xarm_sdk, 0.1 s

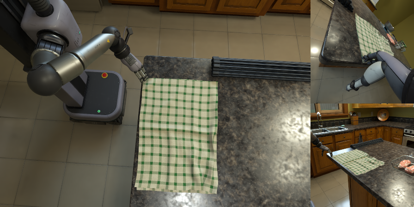R 411 -149 928, 3 4 -100, 77 -64 0, 81, tips 13 -9 103, 18 87 105, 3 88 105, -10 88 102. Camera 519 -581 1767, -2 32 -95, 100 7 0
arm.set_servo_cartesian([410.8, -149.1, 928.0, 180.0, -2.9, 50.3])
arm.set_gripper_position(850)
arm.move_thumb(12.5, -8.7, 103.4)
arm.move_index(18.0, 86.8, 105.0)
arm.move_middle(3.5, 87.7, 104.9)
arm.move_ring(-10.4, 87.9, 102.1)

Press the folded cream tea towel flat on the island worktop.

arm.set_servo_cartesian([416.2, -154.3, 926.6, 180.1, -2.9, 50.3])
arm.move_thumb(12.4, -8.7, 103.4)
arm.move_index(18.0, 87.6, 105.1)
arm.move_middle(3.3, 87.3, 105.1)
arm.move_ring(-10.4, 87.6, 102.2)
